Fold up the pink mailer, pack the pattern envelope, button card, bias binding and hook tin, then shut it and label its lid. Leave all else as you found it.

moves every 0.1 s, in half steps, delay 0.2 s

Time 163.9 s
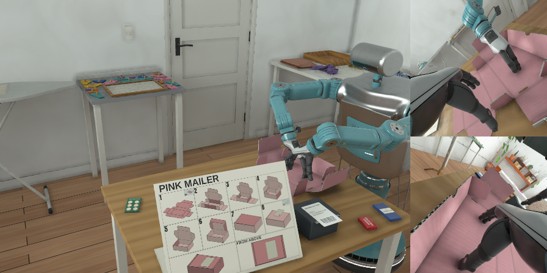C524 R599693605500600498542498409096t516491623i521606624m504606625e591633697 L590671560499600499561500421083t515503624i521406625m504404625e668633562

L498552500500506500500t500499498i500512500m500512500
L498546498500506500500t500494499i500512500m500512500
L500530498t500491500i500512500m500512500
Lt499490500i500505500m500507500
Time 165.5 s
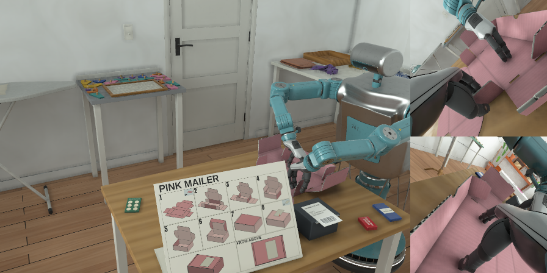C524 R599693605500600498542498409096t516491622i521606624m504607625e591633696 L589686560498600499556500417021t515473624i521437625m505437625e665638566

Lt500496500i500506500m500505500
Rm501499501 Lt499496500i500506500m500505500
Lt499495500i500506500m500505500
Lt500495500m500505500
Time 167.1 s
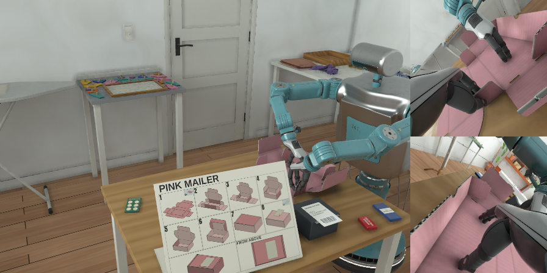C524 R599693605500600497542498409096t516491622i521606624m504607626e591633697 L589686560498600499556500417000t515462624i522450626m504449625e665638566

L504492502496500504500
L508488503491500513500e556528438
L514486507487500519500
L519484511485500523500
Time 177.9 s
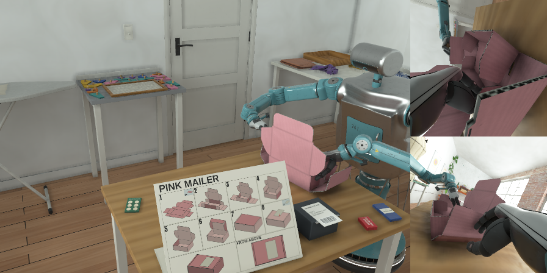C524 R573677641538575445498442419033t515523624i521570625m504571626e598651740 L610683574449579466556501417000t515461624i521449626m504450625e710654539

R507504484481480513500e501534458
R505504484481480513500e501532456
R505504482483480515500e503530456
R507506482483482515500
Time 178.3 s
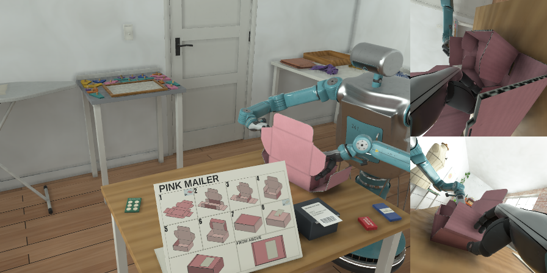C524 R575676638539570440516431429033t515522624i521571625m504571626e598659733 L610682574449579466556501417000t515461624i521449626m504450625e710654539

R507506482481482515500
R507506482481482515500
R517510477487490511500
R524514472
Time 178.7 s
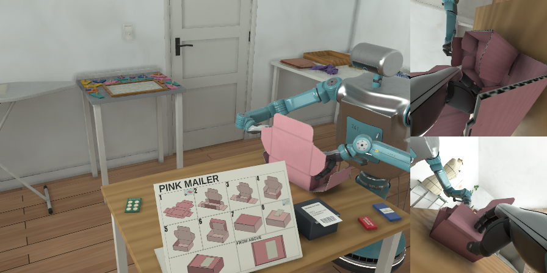C524 R576677634540566436533425443034t515522624i521572625m504571626e598664723 L610683574449579466556501417000t515461624i521449626m504450625e710654539

R527508478500502502500i500499500
R523498488
R520494495
R520494493m500499499
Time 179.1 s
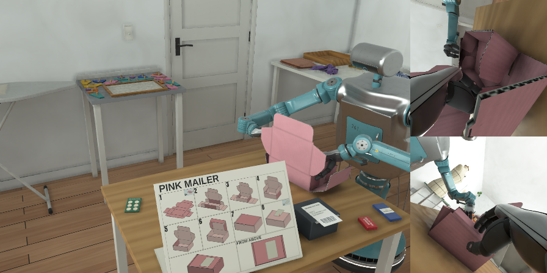C524 R580678629540564434539423449034t515522624i521572625m504572626e599667720 L610683574449579466556501417000t515461624i521449626m504450625e710654539

R521494491504500502500 Lt505475489i497523489
R521494491506500504500
R521494491510500507500t500501500m501500500
R519496489513500511500e491478509
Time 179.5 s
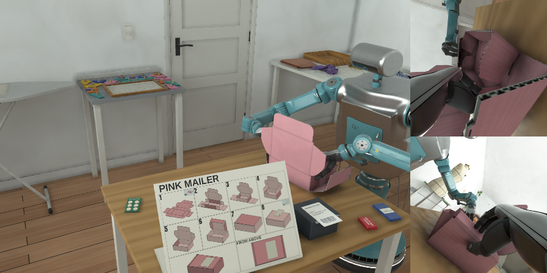C524 R585676628539565435539424448034t515522624i521571625m504571625e599667723 L610683574449579466556501417000t515461624i521449626m504450625e710654539

R517500487517502517500
R513504487524504525500t500502500
R511508489526502524500t500502500m499500501
R509514491528500522500i500498500
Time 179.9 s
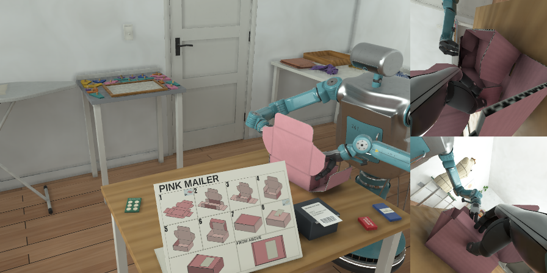C524 R589676626532574441545433441035t515521624i521572625m505571625e598663725 L610683574449579466556501417000t515462624i521450625m504450625e710654539

R509518491527500518500
R507524491527498516500
R506528494521498511500i501498500
R506530496t500499500
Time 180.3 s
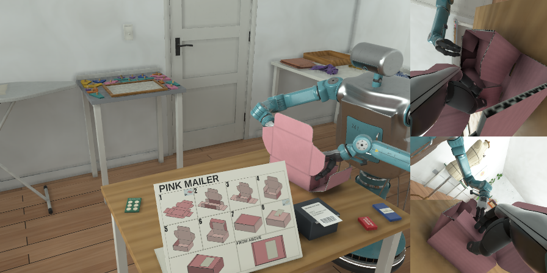C524 R590675625519587455553452430033t515523624i520572625m504571625e595656725 L610682574449579466556501417000t515462624i521450625m504450625e710654539

Ri501498501m500501500
Ri501498501
hold
hold
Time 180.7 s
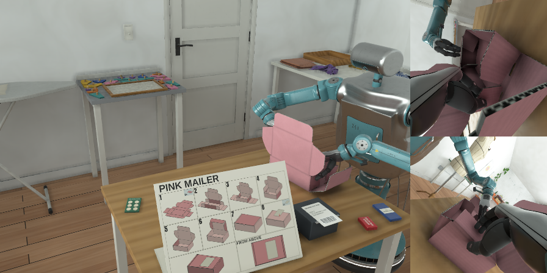C524 R590675625516590460555458427033t515523624i520571625m504570625e594653723 L610682574449579466556501417000t514462624i521450625m504450625e710654539

R506522502496502494500t500497500i502501501m500503500
R506512506485504487500
R503506508479502481500i502502501e516530523
R497502508475500482500i501502501e515530517
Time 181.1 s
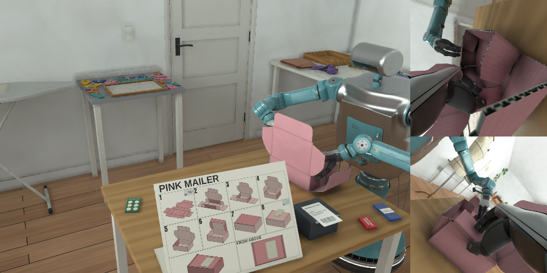C524 R590675625517589458553455428035t515522624i520571625m504572625e594654724 L610682574448579466556501417000t514462624i521450625m504450625e710654539

R492500507481500487500i500501500
R494502504i500501500
R500506498504500504500
R504510494515500509500i500501499
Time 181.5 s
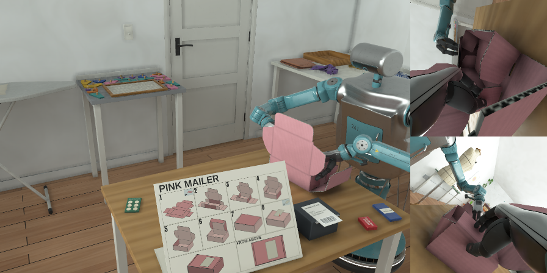C524 R590675626527578444546439436040t515520624i522574626m504574625e597661728 L610683574449579466556501417000t515462624i521450625m504450625e710654539

R507512491523500515500i499500499
R508512493525500516500i499498499
R506516496517500513500
R504518496508500505500m501500500
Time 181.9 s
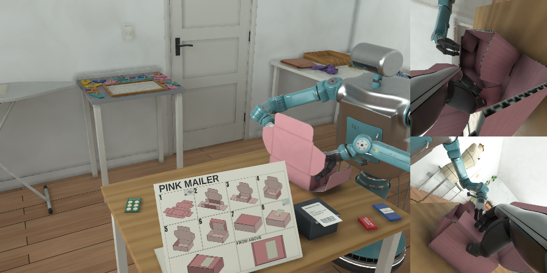C524 R591675626522584451549446431040t515519624i522576625m504574625e596658727 L610683574449579466556501417000t515462624i521450625m504450625e710654539

Ri500498500
hold
Ri500497501
hold
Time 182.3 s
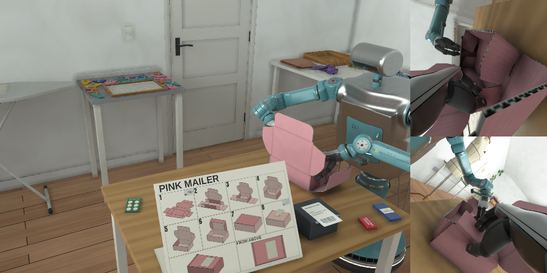C524 R591675626518588456551453428040t515519624i521575625m504574625e595655726 L610683574449579466556501417000t515462624i521450625m504450625e710654539

Rt499490500
Rt497483500
Rt497486501
Rt498489501
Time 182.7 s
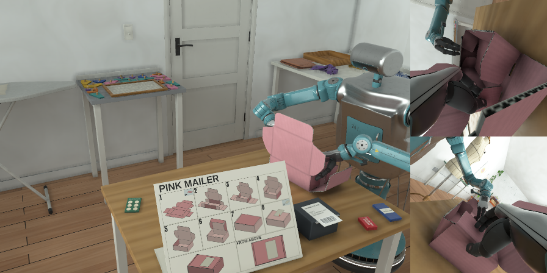C524 R591675626518588455551453428042t515518625i521575625m505574625e595655726 L610683574449579466556501417000t515462624i521450625m504450625e710654539

Rt498491500
Rt498488498
Rt498488497
hold
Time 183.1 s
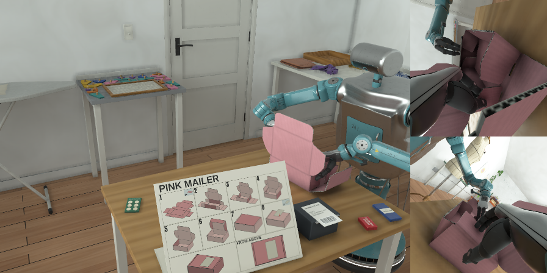C524 R591675626519588455551453428059t511501625i521575626m505574625e595655726 L610683574449579466556501417000t515462624i521450625m504450625e710654539

hold
hold
R502514500514506495500
R504510502521514491500
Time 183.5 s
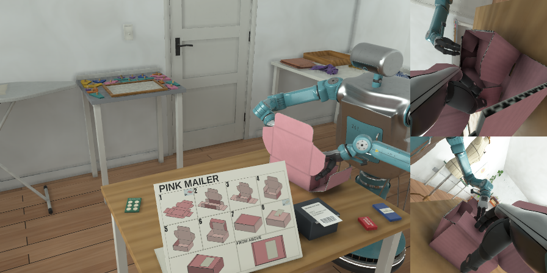C524 R591675626519588455551453428070t510489623i521575626m505574625e595655726 L610683574449579466556501417000t515462624i521450625m504450625e710654539

R508508505516524493500
R513508509508534495500
R517510509504538498500e510482555
R518510507502536500500m500499500e509476552
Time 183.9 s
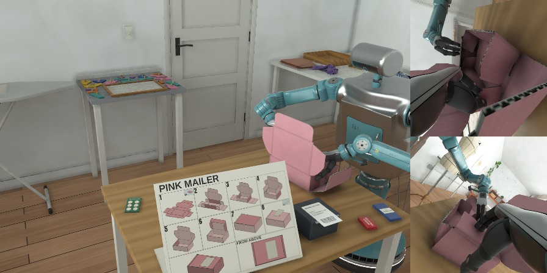C524 R592674626519590461541456420071t510489623i521575626m505574625e595653728 L610683574449579466556501417000t515462624i521450625m504450625e710654539

R520508507502536500500
R520508507502536500500
R520510505502536500500
R522510505502536500500
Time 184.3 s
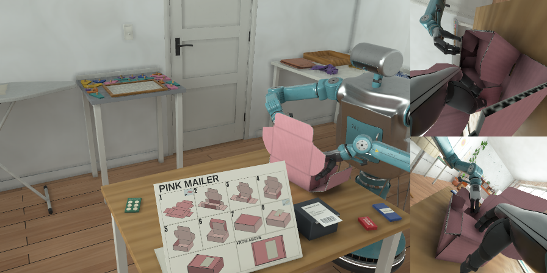C524 R594674628508590458517457411071t510489623i520575626m505574625e597648739 L610683574449579466556501417000t515462624i521450625m504450625e710654539

R522510503502536498500
R520508501502536498500
R518508499502538500500
R516508497502538500500
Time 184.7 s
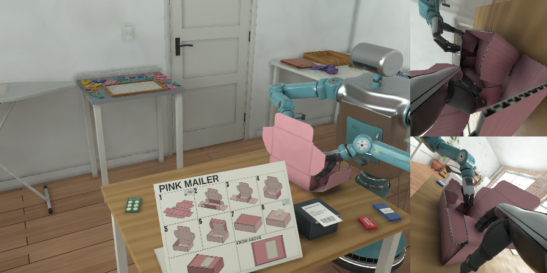C524 R598675629496590457493457410071t510489623i520576626m505574625e598647743 L610683574449579466556501417000t515462624i521450625m504450625e710654539

R514508495502538500500
R512508493502538498500
R509508491502538498500
R505508490502538498500e494530438
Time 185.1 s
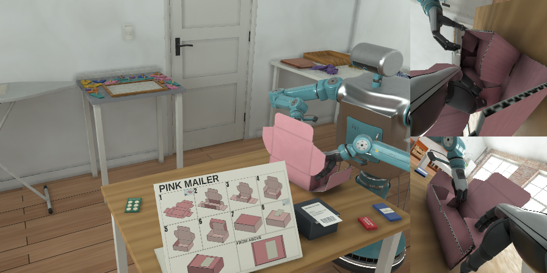C524 R600675629484590459468456416071t510489623i520575626m505574625e599655739 L610683574449579466556501417000t515462624i521450625m504450625e710654539

R501508488502534498500
R495508486506530498500t501502501
R489512487510518493500
R483516485515506489500t501504501
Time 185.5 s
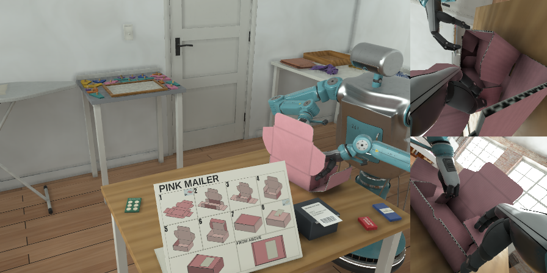C524 R602674627475590464447456427070t509488622i521572626m505574625e597661728 L610683574449579466556501417000t515462624i521450625m504450625e710654539

R479520483521502485500t501506502
R479526481525502480500t500508502
R483532481525500480500t500504501
R483538483525500480500t499504501
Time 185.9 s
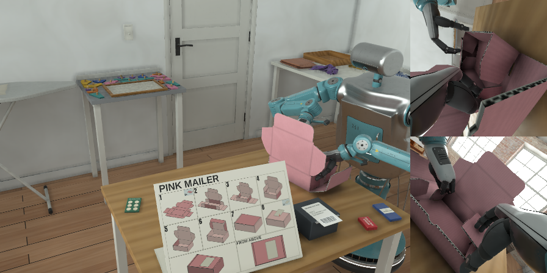C524 R599674625477594473439465429071t510487622i521573625m505574625e596660720 L610683574449579466556501417000t515462624i521450625m504450625e710654539

R485542485523500484500t498504501
R489546489519500487500
R493548492517500489500t499507502
R498550496515500491500t500507502
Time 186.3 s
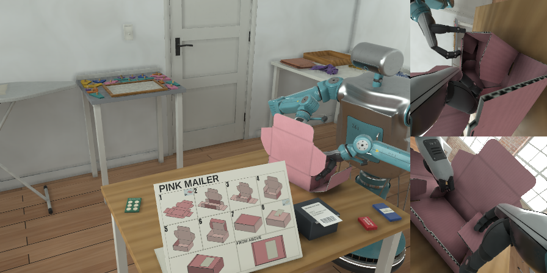C524 R597674622487598483436479426068t510485621i520563622m505573625e594657713 L610683574449579466557501418000t515462624i521451625m504450625e710654539

Rt500502501
Rt500499500
R500550498512498493500t500497499
hold
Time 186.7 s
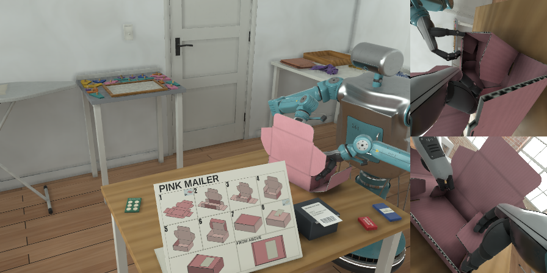C524 R596674621489598486436483426058t509492624i520560621m505570624e594656711 L610683574449579466557501418000t515463624i521451625m504450625e710654539

hold
Rt500499500 Lt505473488m501503498
R502550500
R502544500i500509504m500503501
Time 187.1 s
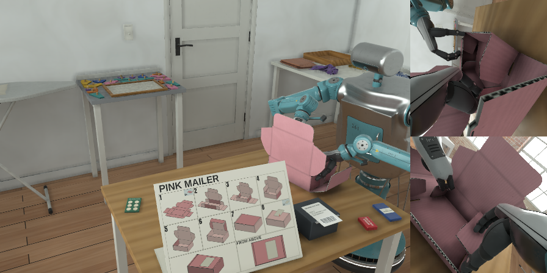C524 R596674621490599487436483425060t509489623i520560621m505570623e594656711 L610683574449579466557501418000t515463624i521451625m504450625e710654539

R500520498i500502501m500501500
R498494498i500501500
R498478496t500499500m500501500
R498462498t500498499i500502500m500502500e493470486
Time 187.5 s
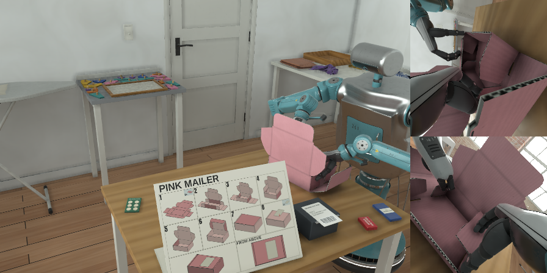C524 R596673621491599489436486425062t509489623i520560621m505571623e594656711 L610683574449579466557501418000t515462624i521450625m505450625e710654539

R502448504502504500500t500497499i500503500m500503500e491464487
R505442508500508500500t502497499i500512502m500509500e493464484
R505458512496520502500t504499501i500528504m500519502
R501482518494530506500t505501501i501536504m500524502
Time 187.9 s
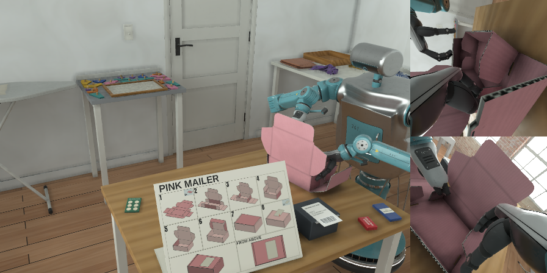C524 R597664622492599491434488426066t509487622i520563621m504573623e592650708 L610683574449579466556501417000t515462624i521450625m505450625e710654539

R499506520494534506500i501531501m500523501
R499524518494532506500t502502501m500517500e500498496
R497542514496524504500t501501500i500507498e499498508
R495548510498514504500e501508512
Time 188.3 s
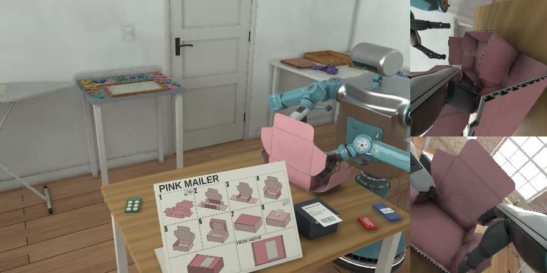C524 R597661625486598489421482441096t514487623i521602625m504600626e592648705 L610683574449579466556501417000t515462624i521450625m505450625e710654539

R496532506500506502500t501500500 Lm500503499
hold
hold
hold
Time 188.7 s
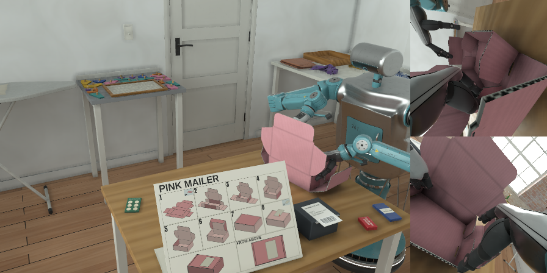C524 R596668627482598489416479450096t515488623i521602625m504606626e592649707 L610683574449579466556501417000t515462624i521450625m505450625e710654539

hold
R498504498
hold
R498504498
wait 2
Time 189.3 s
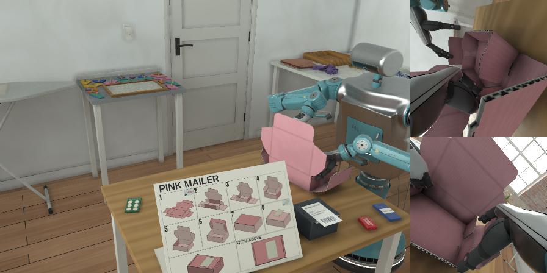C524 R596668627482598489416479449096t515488623i521602625m504606626e592649707 L610683574449579466556501417000t515462624i521450625m505450625e710654539

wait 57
Lt505472487m500502499
hold
hold
hold
hold
hold
hold
hold
hold
hold
hold
hold
hold
hold
hold
hold
hold
hold
hold
hold
hold
hold
hold
hold
hold
hold
hold
hold
hold
R498520504
R499538508500502500500
R496540504500502498500
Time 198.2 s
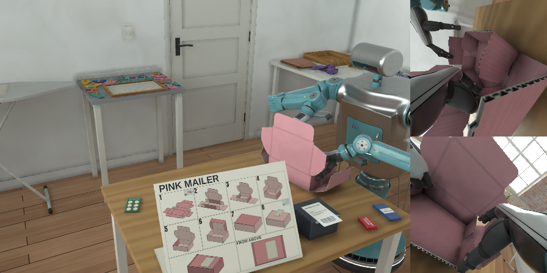C524 R596669627482598489416479449096t515488623i521602625m504606626e592649707 L610683574449579466556501417000t515462624i521450625m505450625e710654539

R496532498502500496500
R492528495504500496500
R490524493502500496500
R491516493502500496500
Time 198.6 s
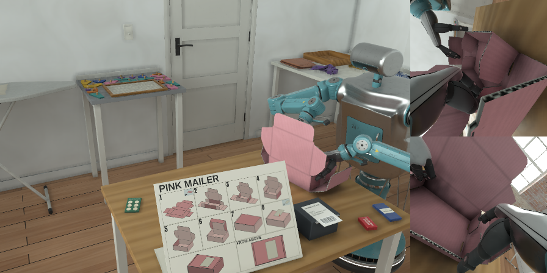C524 R596677628484598491416481450096t515487623i521602625m504606626e593653709 L610683574449579466556501417000t515462624i521450625m505450625e710654539

R494512494502500496500
R494510496t501502501 L498508498
R496512498 L498502498
L498500500
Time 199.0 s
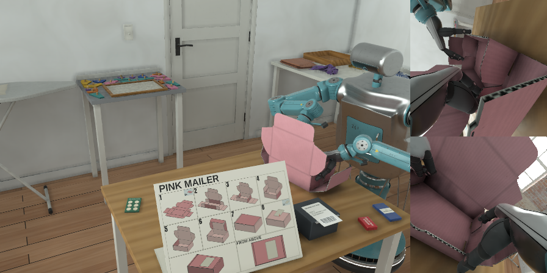C524 R594680627487599492415484450096t515487623i521602625m504606625e593654709 L610683574449579466556501417000t515462624i521450626m505450625e710654539

hold
L498502500
Rm500501500
Rt501504501
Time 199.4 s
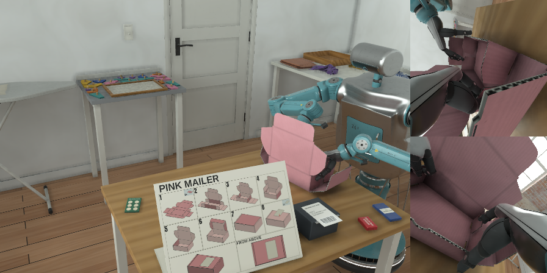C524 R594680627486599491415483450096t515488623i521602625m504606625e593655709 L610683574450580466556501417000t515462624i522450626m505450625e710654539

Rt502504501
hold
Rt501501500
hold
Rt500501500
Rt502505500
hold
Rt502506500
Rt501505500
Rt501505500
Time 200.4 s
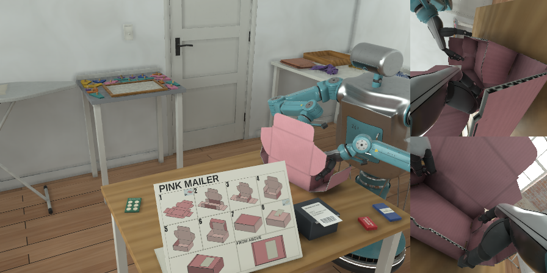C524 R594680627485598491415483450095t518495624i521602625m504607625e593655709 L610683574450580466556501417000t515462624i522450626m505450625e710654539

Rt501505500
Rt501503500
R498504500502500498500
Rt501501500
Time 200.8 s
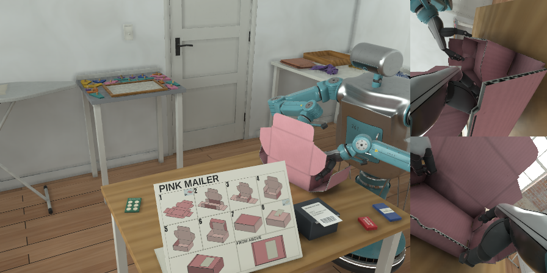C524 R594680627486599491415483450090t519499624i521602625m504608625e593655709 L610683574450580466556501417000t515462624i522450626m505449625e710654539

Rt501502500 L498506500t503477490i497519491
R500504500 Lt501490497i499508497m500501500
Lt500501500i500499500m500499500
Lt500501500
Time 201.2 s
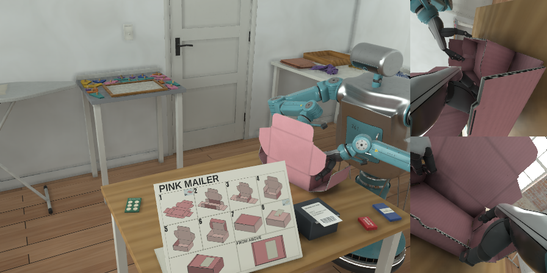C524 R594680627486599492415483450089t519501624i521602625m504608625e593655709 L610683574450580466556501417000t515462624i522450626m505449625e710654539

Lt500502500i500498500m500498500
L500502498t500502500i500498500m500497500
Lt501504500i500495500m500495500
Lt501509500i499485501m500488500
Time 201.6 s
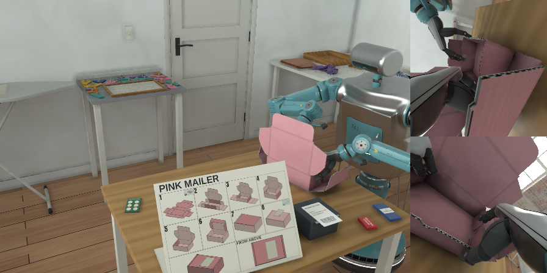C524 R594681627486599492415484450088t519502624i521602625m504608625e593655709 L610683574450580466556500417001t515465624i522448626m505448625e710654539

Lt500514500i499483500m500489499
Lt500515500i499486499m500485500
Lt500509500i500490499m499488500
Lt500503500
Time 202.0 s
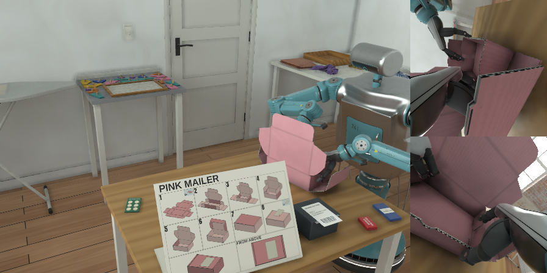C524 R594681627486599492415484450088t519502624i521602625m504608625e593655709 L610683574450580466556500417021t515473624i521436626m505438625e710654539

hold
hold
hold
hold
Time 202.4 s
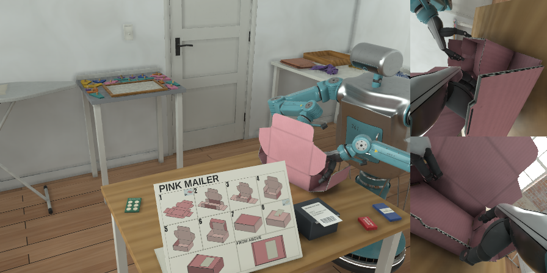C524 R594681627486599492415484450088t519502624i521602625m504608625e593655709 L610683574450580466556500417040t515481624i521426625m504426625e710654539

L500498500
L502472502
L504438504
L508418503508496495500
L514414501518492493500
L516428499525488490500
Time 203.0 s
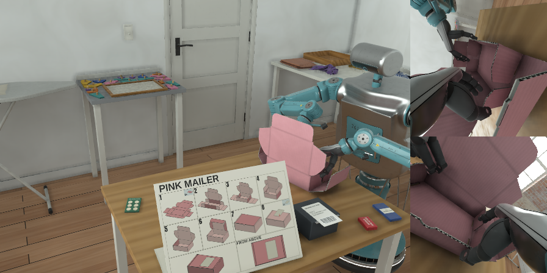C524 R594681627486599492415484450088t520502624i521602625m504608625e593655709 L611674574450580466556501417040t515481624i521426625m504426625e709651538

L518448497531486490500
L518464493531484488500
L518474493531484488500
L518478493531484490500
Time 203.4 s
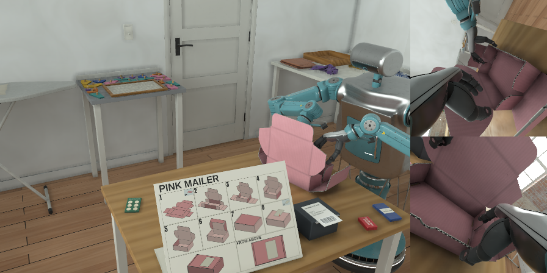C524 R594681627486599492415484450088t520502624i521602625m504608625e593655709 L615661575459589479564512424040t515481624i521426625m504426625e709645537

L519482489531482490500
L523488484531482488500e530492492
L527492482531482490500
L531496478529480490500
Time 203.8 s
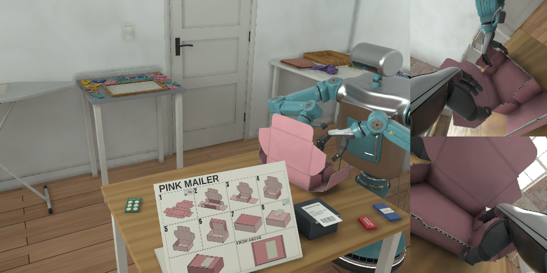C524 R594681627486599492415484450088t520502624i521602625m504608625e593655709 L620656573468595495574522437040t515481624i521426625m504426625e712644536

L534500474529480490500
L538506467529480490500
L542514461527478490500
L545518457527476490500
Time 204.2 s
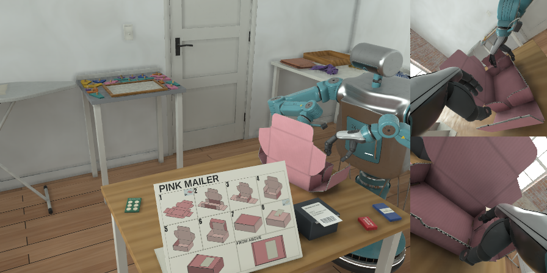C524 R594681627486599492415484450088t520502624i521603625m504608625e593655709 L627656569474596513584528454040t515481624i521426625m504426625e721643535

L547522457528476492500
L545530455526476498500
L543538455526476500500
L534550464526476502500
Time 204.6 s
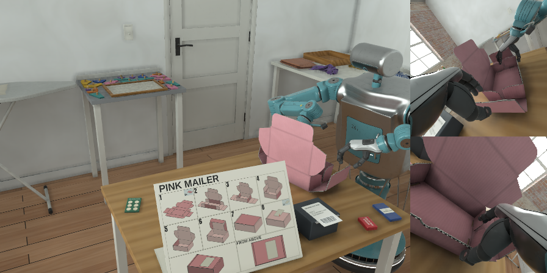C524 R594681627486599492415484450088t520502624i521603625m504608625e593655709 L636660561477593528592530476040t515481624i521426625m504426625e736643535

L523560476526476504500
L507568491526476504500
L496568502524478504500
L494548504516486503500
